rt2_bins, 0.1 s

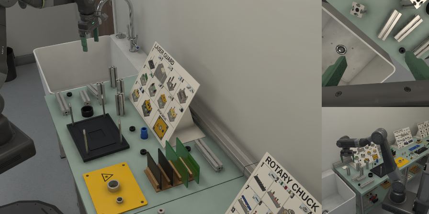R 598 -2 1121, 0 0 -100, -91 -43 0, 101. Base. Camera -377 -1413 1923, 59 58 -57, 70 -72 -1

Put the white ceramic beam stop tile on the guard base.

0 135 124 126 128 128 118 21 128 128 128
